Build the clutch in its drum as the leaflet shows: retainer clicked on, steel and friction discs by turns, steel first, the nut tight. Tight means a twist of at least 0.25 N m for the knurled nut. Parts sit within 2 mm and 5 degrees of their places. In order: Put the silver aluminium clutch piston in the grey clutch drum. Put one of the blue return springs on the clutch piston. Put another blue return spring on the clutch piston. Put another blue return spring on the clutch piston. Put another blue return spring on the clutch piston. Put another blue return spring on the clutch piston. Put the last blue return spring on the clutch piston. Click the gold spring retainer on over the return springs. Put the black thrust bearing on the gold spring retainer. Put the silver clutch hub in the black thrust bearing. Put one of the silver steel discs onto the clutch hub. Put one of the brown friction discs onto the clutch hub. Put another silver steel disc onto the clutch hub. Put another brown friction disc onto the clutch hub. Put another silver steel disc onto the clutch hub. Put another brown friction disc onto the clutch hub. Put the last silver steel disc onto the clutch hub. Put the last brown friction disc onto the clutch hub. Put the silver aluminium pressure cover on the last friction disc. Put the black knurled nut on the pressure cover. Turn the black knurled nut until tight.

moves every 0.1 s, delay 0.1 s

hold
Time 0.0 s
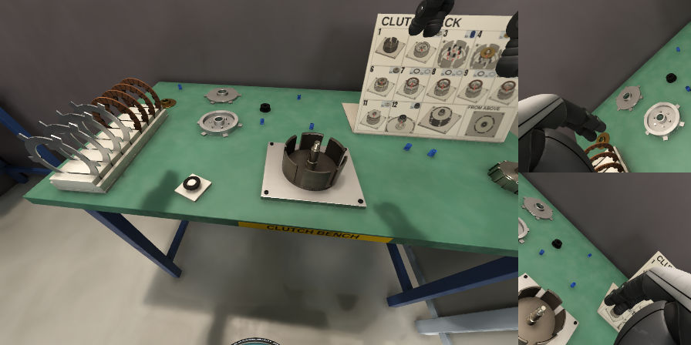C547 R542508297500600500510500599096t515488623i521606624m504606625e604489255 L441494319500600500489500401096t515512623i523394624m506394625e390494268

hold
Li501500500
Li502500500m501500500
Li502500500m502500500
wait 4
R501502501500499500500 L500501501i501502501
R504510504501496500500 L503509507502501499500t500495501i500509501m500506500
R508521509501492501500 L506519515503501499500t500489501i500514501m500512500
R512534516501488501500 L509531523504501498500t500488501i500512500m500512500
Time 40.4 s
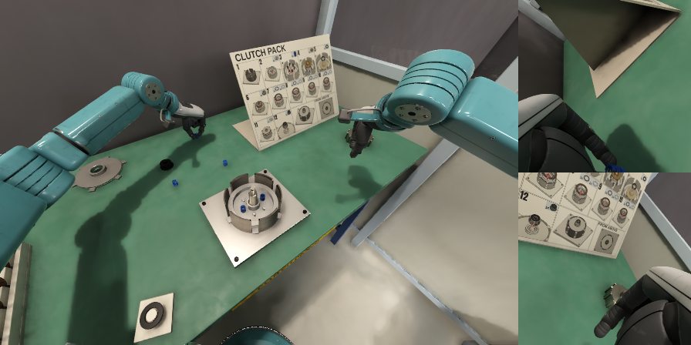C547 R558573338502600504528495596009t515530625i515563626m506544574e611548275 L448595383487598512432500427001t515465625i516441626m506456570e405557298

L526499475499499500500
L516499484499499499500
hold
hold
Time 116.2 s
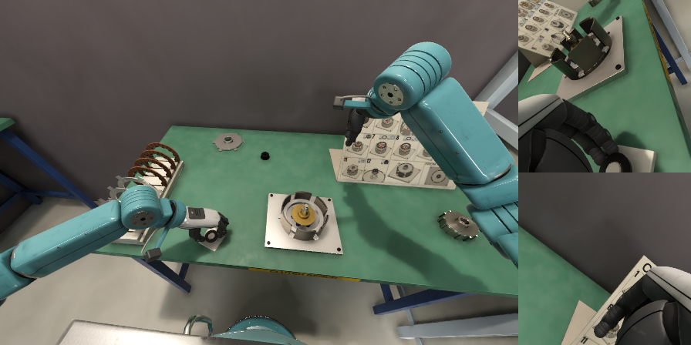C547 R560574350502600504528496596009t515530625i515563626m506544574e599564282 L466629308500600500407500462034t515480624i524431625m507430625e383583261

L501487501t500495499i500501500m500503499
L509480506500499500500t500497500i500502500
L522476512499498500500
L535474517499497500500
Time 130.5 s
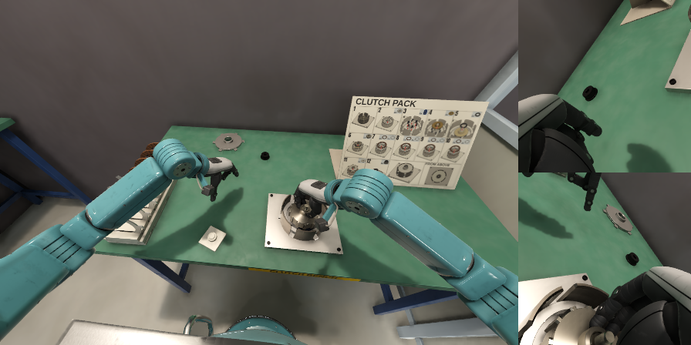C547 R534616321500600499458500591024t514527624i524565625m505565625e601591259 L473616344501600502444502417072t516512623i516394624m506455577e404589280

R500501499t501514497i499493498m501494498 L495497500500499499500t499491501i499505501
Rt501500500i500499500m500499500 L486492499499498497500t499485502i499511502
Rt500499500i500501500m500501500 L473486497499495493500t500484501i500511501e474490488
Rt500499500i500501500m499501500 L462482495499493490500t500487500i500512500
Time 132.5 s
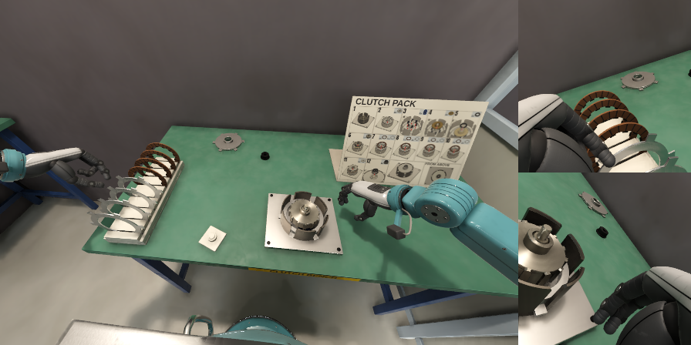C547 R568617321495600508458490590040t515519624i523574625m507574625e623577237 L394594330549587497491501400004t515467623i516440624m507457573e370569238

R503502499501500500500 L498502499499500500500i500497501
R500501500
L500500500
L501501500
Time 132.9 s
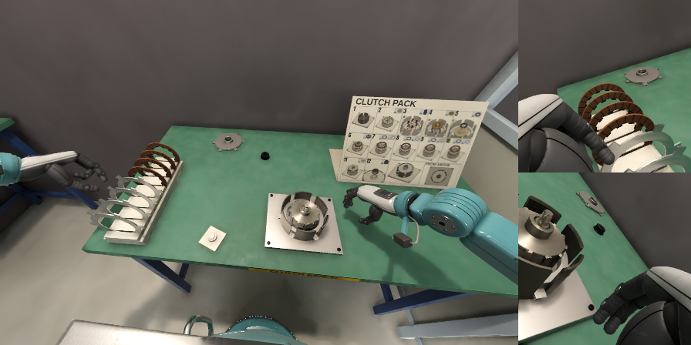C547 R571619320495599511458488590040t515519624i523574625m507574625e625575234 L392595330550587496492500400009t515470624i516436626m507456574e371569238

L504506501
L507511501500499500500
L508513501
L508514500
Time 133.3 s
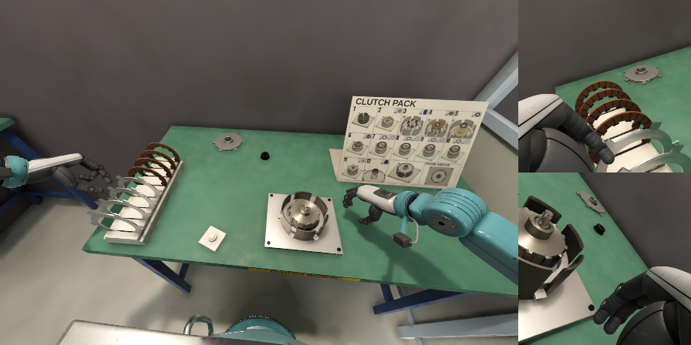C547 R571619320495599511458488590040t515519624i523574625m507574625e624575234 L394598330550587496492500400009t515470624i516436626m507456574e371570238

L508513500
L507512500
L504507500
hold
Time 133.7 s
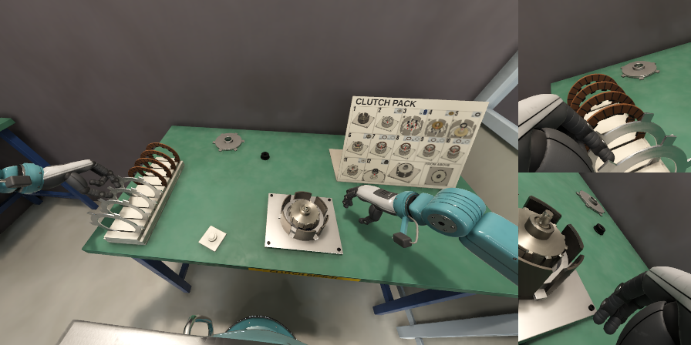C547 R571619320495599511458488590040t515519624i523574625m507574625e624575234 L397603330550587496493500400009t515470624i516436626m507456574e372573237

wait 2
Lt500496500i500505500
hold
Lt500496500i500506500
Lt500497500i501506500
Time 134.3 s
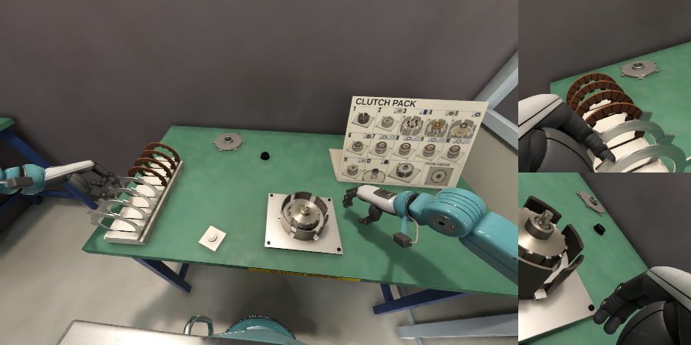C547 R571619320495599511458488590040t515519624i523574625m507574625e624576234 L397604330550587496493500400005t515468624i516439626m507456574e372573237

Lt500497500i501506500
Lt500497500i501506499
Lt499497500i500505499
Lt500496500i500501500
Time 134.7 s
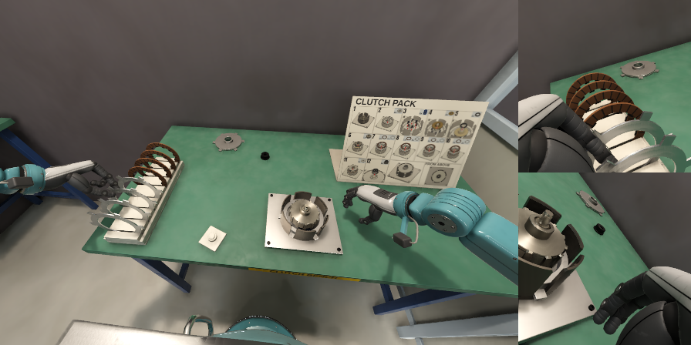C547 R571619320495599511458488590040t515519624i523574625m507574625e624576234 L397604330550587496493500400000t516464624i517446626m507456574e372573237

Lt500496500
Lt500501500i500501500
Lt501494498i502510497m500500499
Lt501486495i503517493m500500497
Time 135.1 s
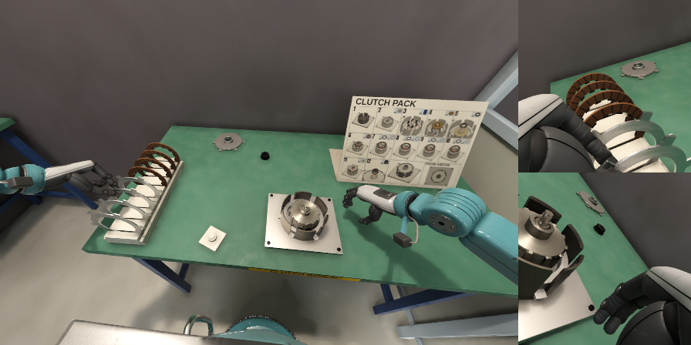C547 R571619320495599511458488590040t515519624i523574625m507574625e624576234 L397604330550587496493500400000t515462624i516446626m507456574e372573237

Lt502480492i504521490
Li503519491m500500497
Lt502480492i504519491m500500497
Lm500500497
Lm500500497
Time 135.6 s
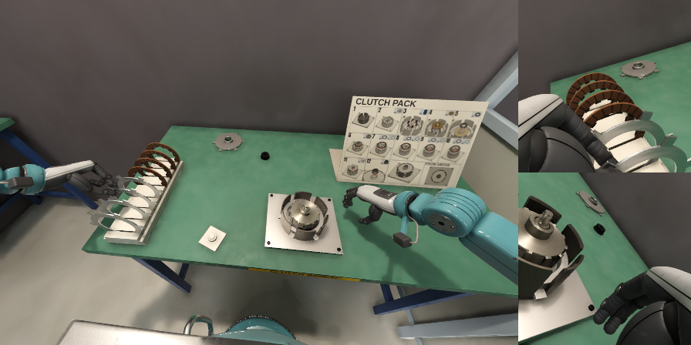C547 R571619320495599511458488590040t515519624i523574625m507574625e624575234 L397604330550587496493500400000t515461624i517449625m507456569e372573237

Le504508502
Lm500500497e508515504
L500494500e507513504
R500499500 L500484500t502481492i504520491m500500497e501501504
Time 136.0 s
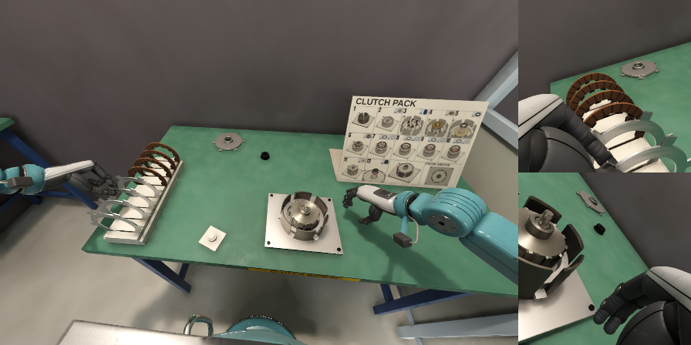C547 R571619320495599511458488590040t515519624i523574625m507574625e624575234 L397604330550587496493500400000t515461624i517449625m507456566e374576237

L500474500
L500467500
L502468500498499499500m500499499
L507475499495495499500
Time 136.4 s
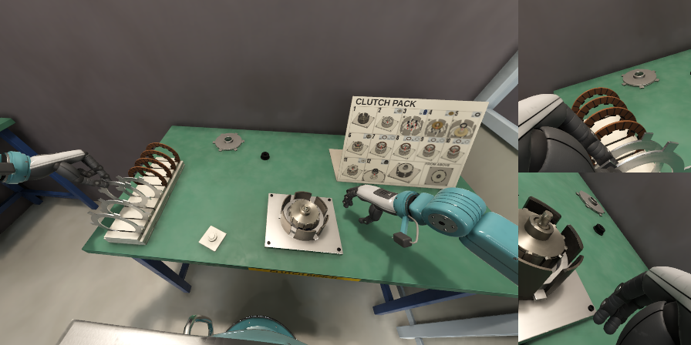C547 R571619320495599511458488590040t515519624i523574625m507574625e625575234 L397593330550587496493500400000t515460624i517449625m507456563e373574239

L515486497492492498500
L525496495491490497500
L535503494490490497500
L544506492489489497500
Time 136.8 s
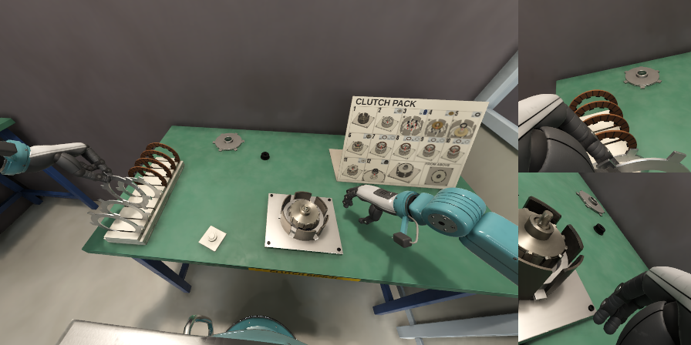C547 R571619320495599511458488590040t515519624i523574625m507574625e625575234 L405588328553585493505489401000t514460624i517449625m507455563e371570240

L550508491489489496500
L553509491490489495500
L554509492490489495500
L554508492490489495500
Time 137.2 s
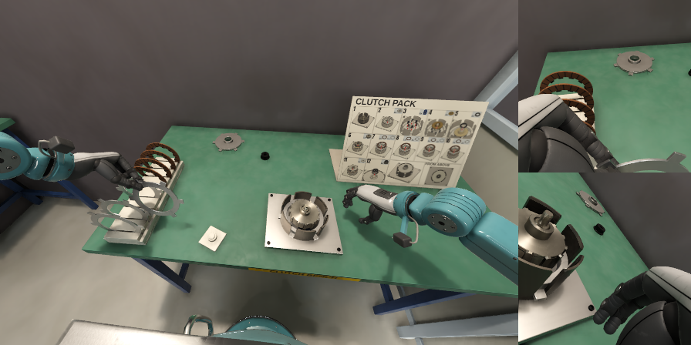C547 R571619320495599511458488590040t515519624i523574625m507574625e624575234 L427592324558580489519473406000t514460624i517449625m507455563e370567243

L553507492489489495500e504497531
L553506492489489495500t505482493e516521536
L555504494489489494500e526533540
L555502495489489493500e533534541
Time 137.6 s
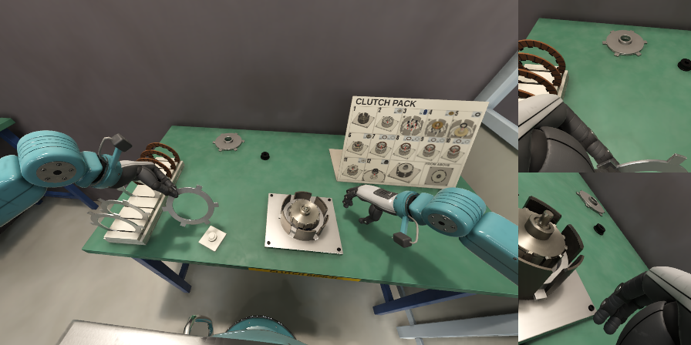C547 R571619320495599511458488590040t515519624i523574625m507574625e624575234 L449594321565574486531457415000t514460624i517449625m507455563e372567255

L553499496488489493500
L550497497487489493500
L546494499487488492500
L542493500487488491500
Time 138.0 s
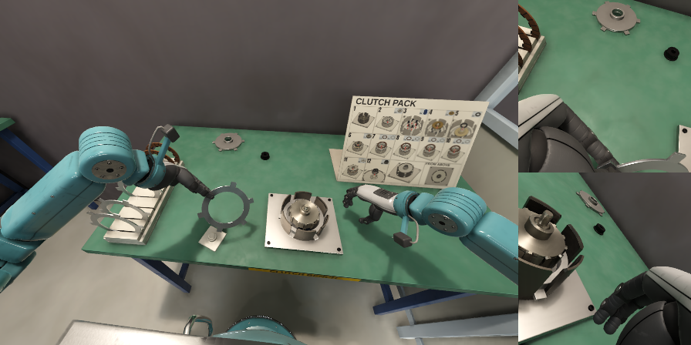C547 R571619320495599511458488590040t515519624i523574625m507574625e624575234 L471593319574565485538440430000t514460624i517449625m507455563e388580272

L538492501487489491500
L534492502487490491500
L531492503487490490500
L530493504486490490500
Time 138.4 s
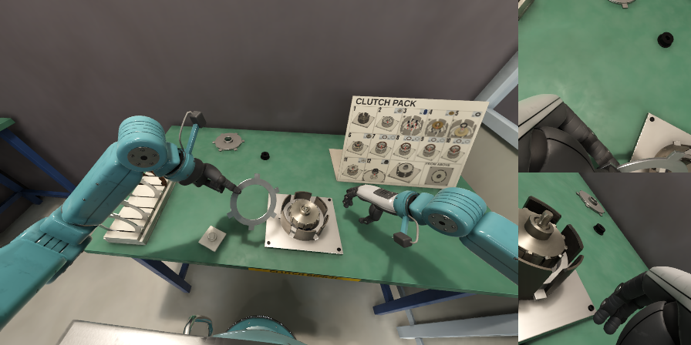C547 R571619320495599511458488590040t515519624i523574625m507574625e624575234 L487590320584552487539424449000t514460624i517449625m507455563e403586282

L529496504486491490500
L528499505486491489500
L528503504486492488500
L529506503486493488500
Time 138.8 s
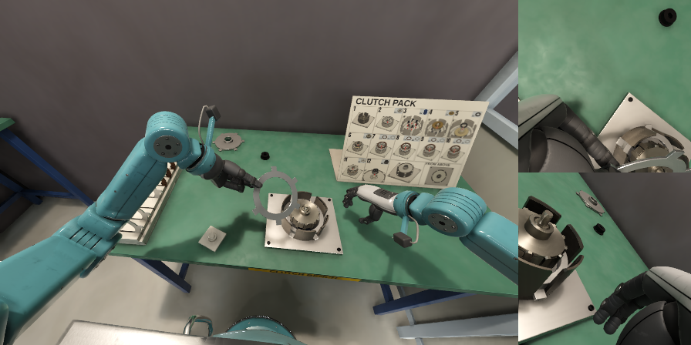C547 R571619320495599511458488590040t515519624i523574625m507574625e624575234 L500588321592536489532410471000t514461624i517449625m507455563e415590286

L529510503486494489500
L529515502485495489500
L527518501485496488500
L523520500485497488500t506480492i504519491
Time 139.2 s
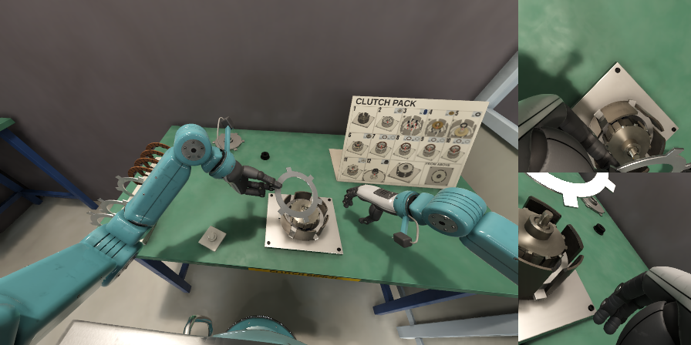C547 R571619320495599511458488590040t515519624i523574625m507574625e624575234 L512592322598519491519402494000t514461624i517449625m507455563e424595284

L518520500486499490500
L512521500488500491500
L507522500491500494500
L502523500
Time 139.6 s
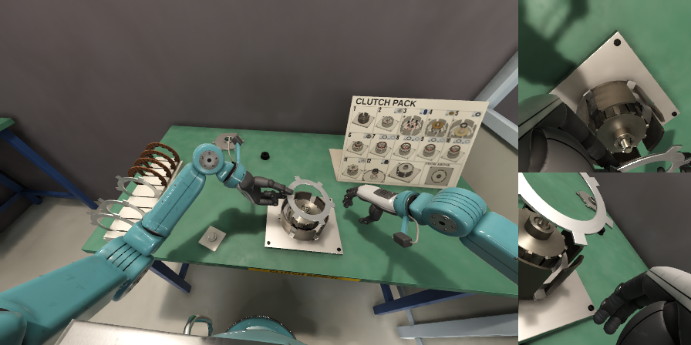C547 R571619320495599511458488590040t515519624i523574625m507574625e624575234 L519601322599503490505401513000t515461624i517450625m507455563e430600279

L500519500499500499500
L500511499
hold
hold
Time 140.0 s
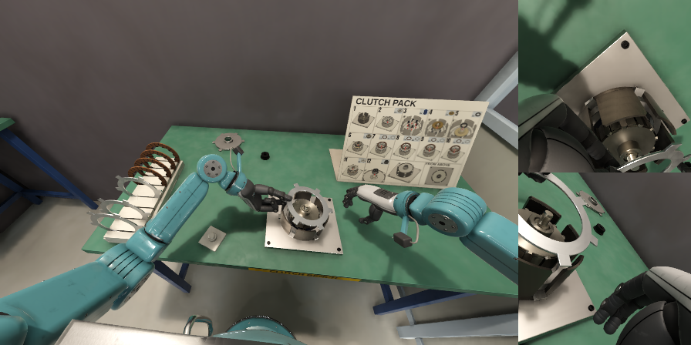C547 R571619320495599511458488590040t515519624i523574625m507574625e625575234 L519607322599502490503401516000t515461624i517450625m507455563e430602276

L499507500499497500500
L498514500498495500500
L499516500498496499500
L500514500
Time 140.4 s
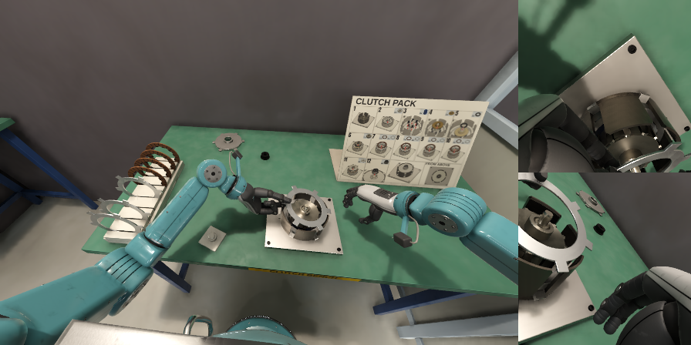C547 R571619320495599511458488590040t515519624i523574625m507574625e625575234 L519611322600502494503402517000t515461624i517450625m507455563e430604274

L500514500500499497500
L500513500500499496500
L499513500499500495500
L499513500499500495500
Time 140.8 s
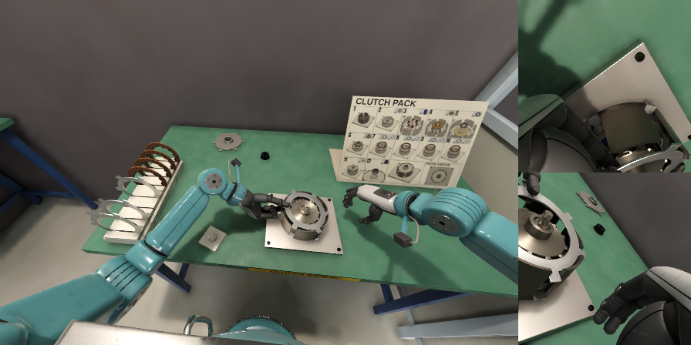C547 R571619320495599511458488590040t515519624i523574625m507574625e625575234 L519616322600497495498402518000t515461624i517450625m507455563e430605270

L499512500
L500511500
L500507500500500501500
hold
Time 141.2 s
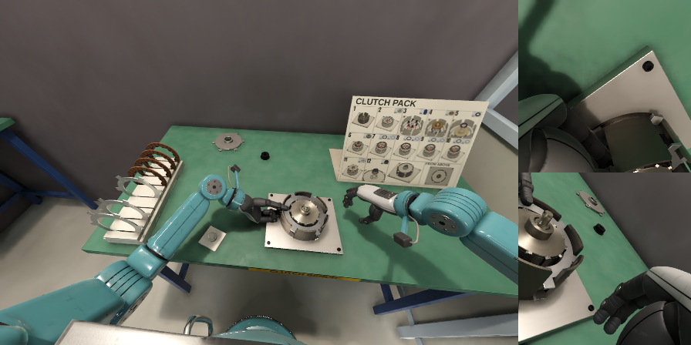C547 R571619320495599511458488590040t515519624i523574625m507574625e625575234 L519621323600494495495402519000t515461624i517450625m507455563e430606268

hold
Lt504484494i503514494
L499499500t501495498i501505498
L499498500t500501500i499500500
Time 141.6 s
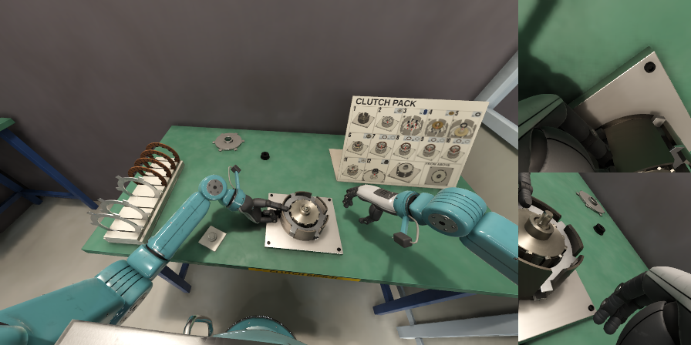C547 R571619320495599511458488590040t515519624i523574625m507574625e625575234 L519621322600495495496402519000t516461624i521450625m507455563e430606268

L498497502501500500500t499502500i496499500
L496497501502501501500t500502500i498499499
L494497501503501503500t500502500i499499499
L488498502505502508500t500505500i498493499m500500502
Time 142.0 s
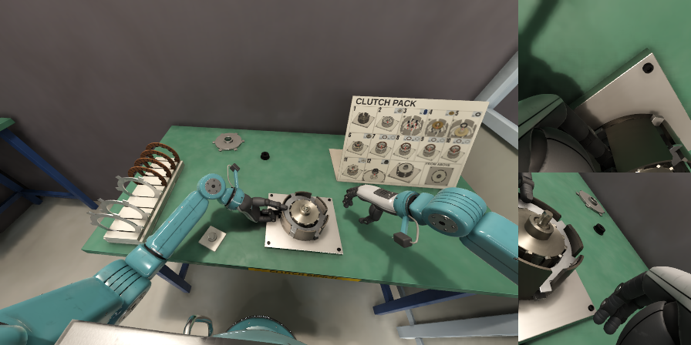C547 R571619320495599511458488590040t515519624i523574625m507574625e625575234 L518620323600496494497401517000t515464624i517447625m507455563e430606269

L482498503508504513500t500509500i498486499
L478495503508504512500t500506500i498486499m500501507
L476491503507503509500i499489499m500501504
L473485504509506507500i500497500m500502505
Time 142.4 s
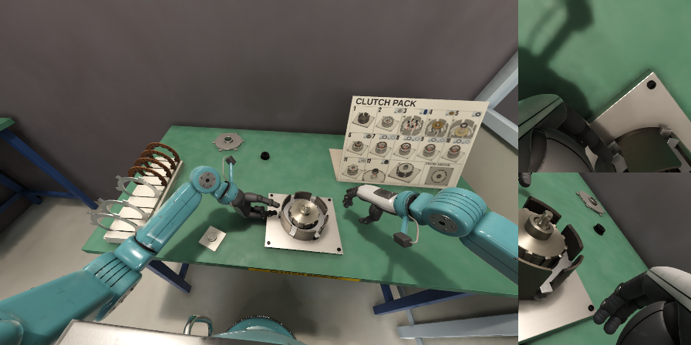C547 R571619320495599511458488590040t515519624i523574625m507574625e625575234 L510619324599512490512401507012t515471624i515433624m507456568e425604272

L468481507512509507500i500502501m500501504
L464480509514511507500i500504501
L461480510515512507500m500500502
L459481511515512507500m500499502
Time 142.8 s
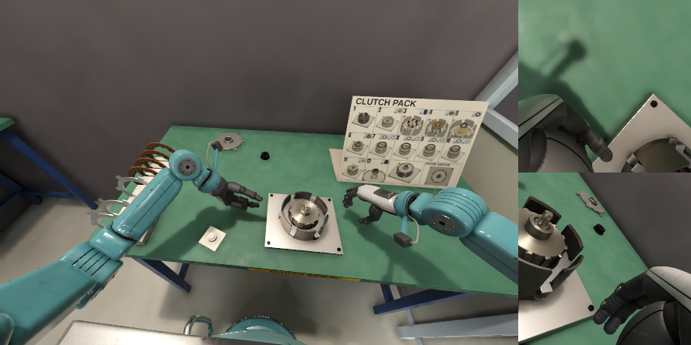C547 R571619320495599511458488590040t515519624i523574625m507574625e625575234 L496612326595524482522403487011t515471624i515433625m507458572e415599275

L458481513515512507500
L456482515515511507500
L455484515514511508500
L455485515514511508500m499500501
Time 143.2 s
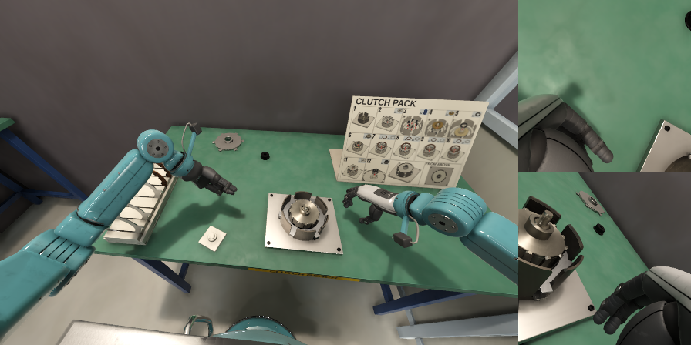C547 R571619320495599511458488590040t515519624i523574625m507574625e625575234 L478605332588539473528412462011t515471624i515434625m507457573e404591278

L454486515515512507500
L454487515515512507500
L454488516515511507500
L455489515515511507500
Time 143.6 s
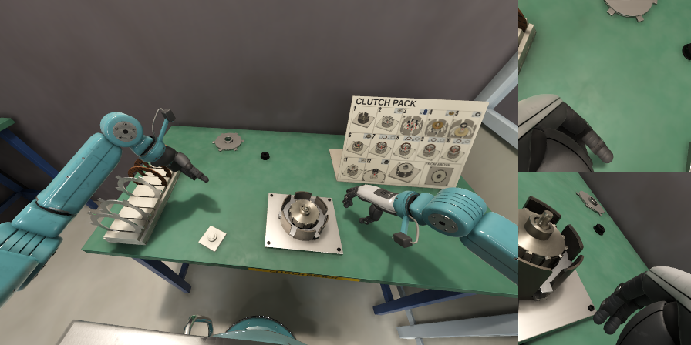C547 R571619320495599511458488590040t515519624i523574625m507574625e625575234 L458600338578554469528425440011t515472624i515434625m506457574e394582278

L455490514515511507500
L456491513515511507500
L457492512515511507500
L459494510515511507500
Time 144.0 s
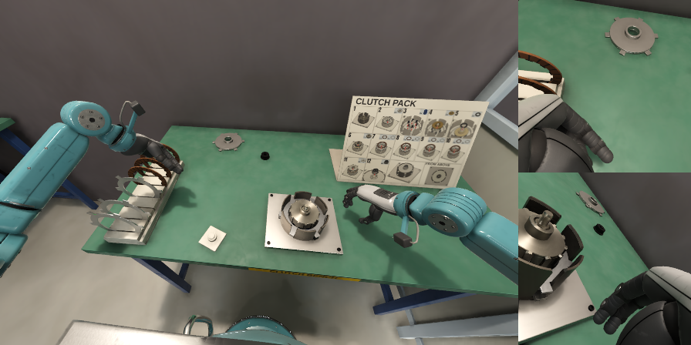C547 R571619320495599511458488590040t515519624i523574625m507574625e625575234 L439596344567568471523443421011t515472624i515434625m506457574e386576275

L460496509515511508500
L460497508515511508500
L461498507516511507500
L463500506516511507500
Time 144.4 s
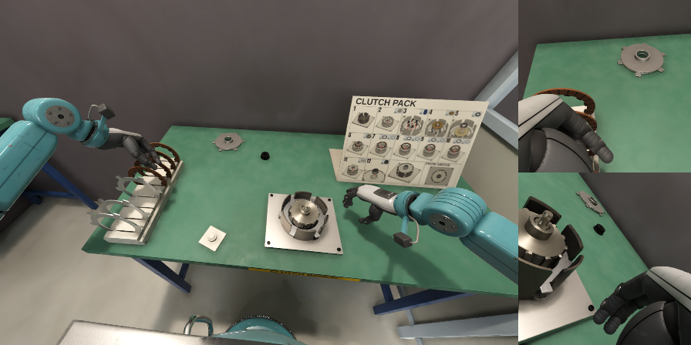C547 R571619320495599511458488590040t515519624i523574625m507574625e625575234 L422595348555580478514464408011t515472624i515434625m506457574e380571270

L464501505515511507500
L465503504515511507500
L466504503515511507500
L470505502514509507500
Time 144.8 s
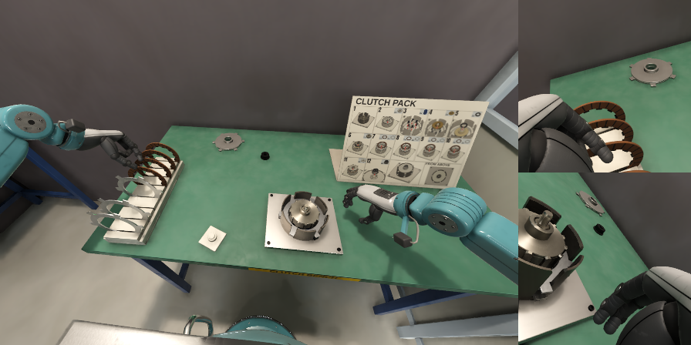C547 R571619320495599511458488590040t515519624i523574625m507574625e625575234 L406596351545589489501487401011t515472624i515434625m506457574e376568264

L476505502511508506500
L485504501507505503500
hold
hold
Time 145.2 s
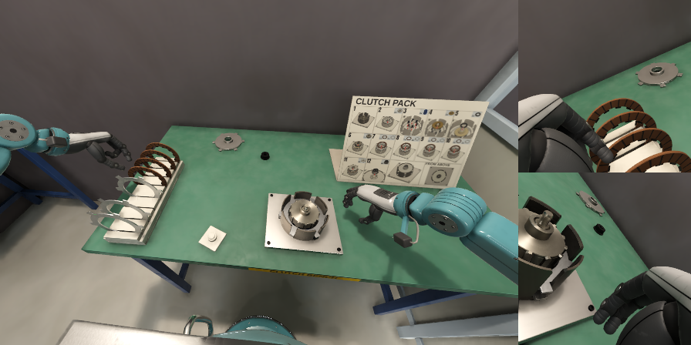C547 R571619320495599511458488590040t515519624i523574625m507574625e625575234 L397598352538592497492501400011t515472624i515434625m506457574e374568259

hold
hold
L504507501t500499500i500502500
L507513502500500499500t501496499i501503499
L508516501t500499500i500501500
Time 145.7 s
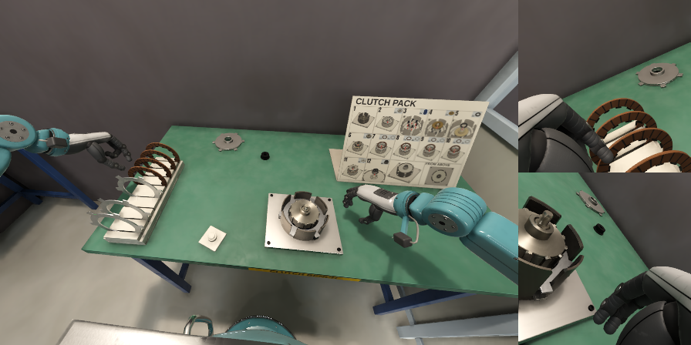C547 R571619320495599511458488590040t515519624i523574625m507574625e625575234 L398599352538592497492500400011t515471624i515434625m506457574e374569259

L507515500t501496499i501504499m500500499
L504510500t501490497i501510497m500500497
Lt502483495i503517495
L500500500t499502501i499497501m500500501
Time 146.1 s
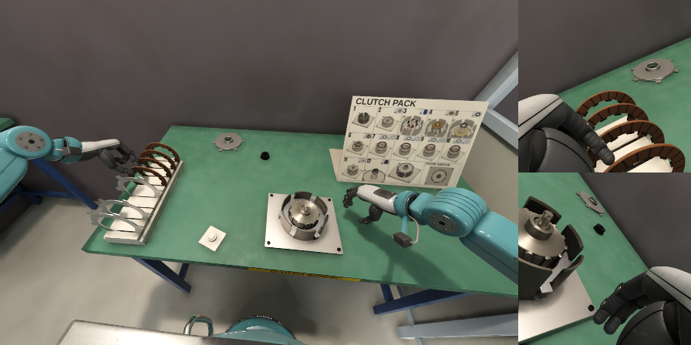C547 R571619320495599511458488590040t515519624i523574625m507574625e625575234 L401604352539592497492500400003t516466623i516440624m506457573e375572259

Lt499511503i498490503
Lt498513503i497489503
Lt499499501i499500501
Lt500494500
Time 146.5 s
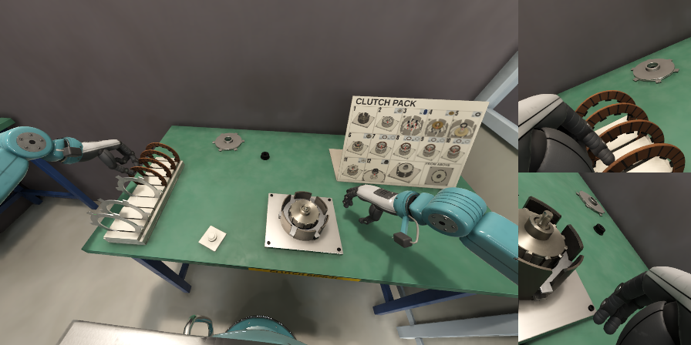C547 R571619320495599511458488590040t515519624i523574625m507574625e625575234 L401604352539592497492501400008t515470624i515436625m506457574e375572259

Lt501492500i501506500
Lt501494500i501505500
Lt500495500i501505500
Lt500495500i501505500
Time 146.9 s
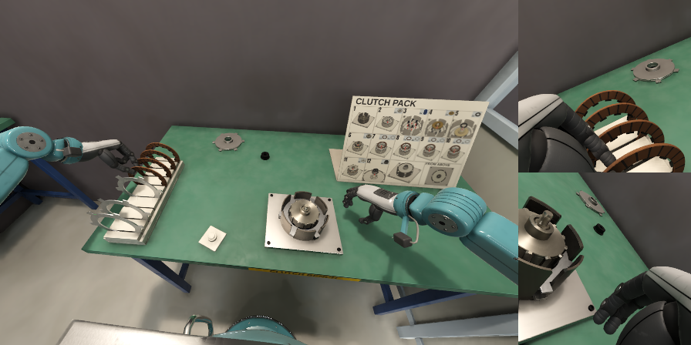C547 R571619320495599511458488590040t515519624i523574625m507574625e625575234 L401604352539592497492501400000t515463625i516441626m506457574e375572259

Lt500495500i500505500
Lt500498500i500503500
Lt500494498i500506498
Lt501489495i502510495m500500497
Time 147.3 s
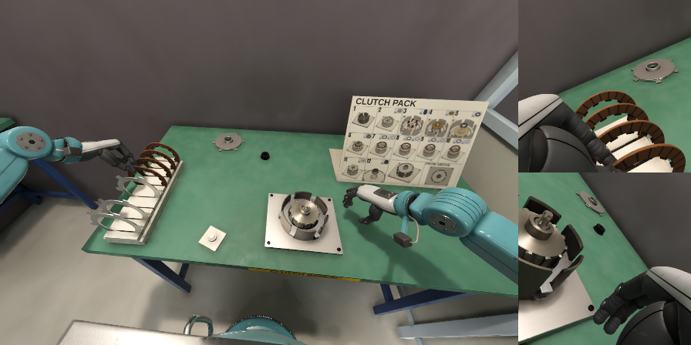C547 R571619320495599511458488590040t515519624i523574625m507574625e625575234 L401604352539592497492501400000t515460625i516444626m506457574e375572259

Lt501486494i502513494
Lm500500497
Lm500500497
Lm500500497
L500494500m500500497
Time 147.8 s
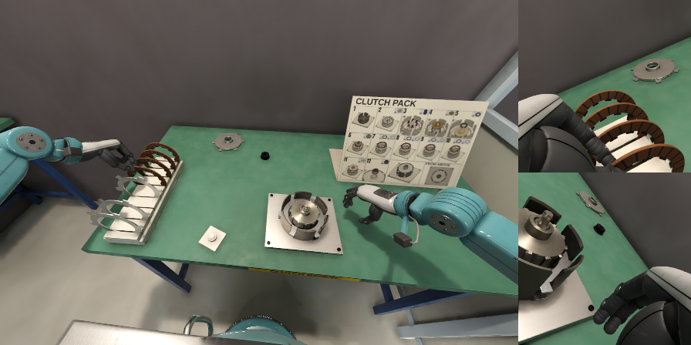C547 R571619320495599511458488590040t515519624i523574625m507574625e625575234 L401604352539592497492500400000t515458624i516445625m506457570e375572258

L500483500
L500473500m500500497
L500468500
L503473501497498500500i502513495m500500497
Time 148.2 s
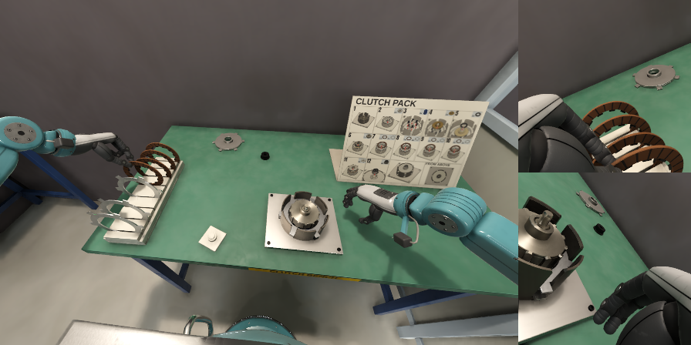C547 R571619320495599511458488590040t515519624i523574625m507574625e625575234 L401597352539592498492501400000t515458624i516445625m506456566e374569259

L506483502492495500500
L513493503488492499500
L522498503486490499500m500499498
L532501503485489499500
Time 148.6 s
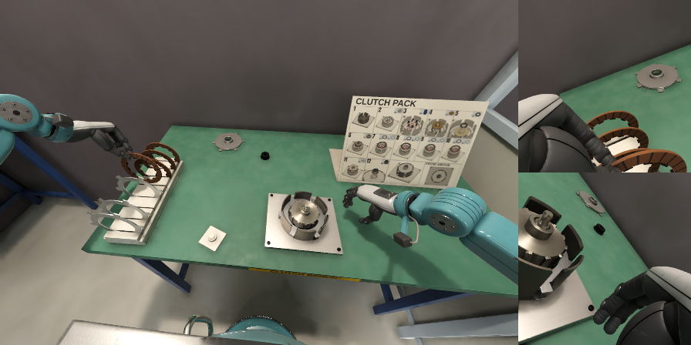C547 R571619320495599511458488590040t515519624i523574625m507574625e625575234 L405591353540591489501488401000t515458624i516445625m506456564e375566264

L539502504485488498500
L545503504485488497500
L550504503485487497500
L553505501485487496500
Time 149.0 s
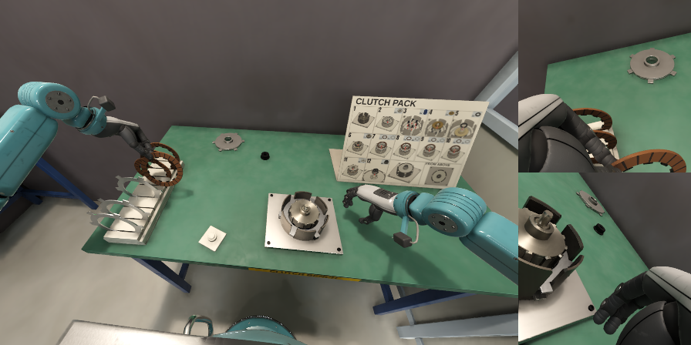C547 R571619320495599511458488590040t515519624i523574625m507574625e625575234 L422591353546586477516466407000t515458624i516445625m506455563e382568275

L555504500485487495500
L555504499486487495500
L556503498486487495500
L556502495486487494500
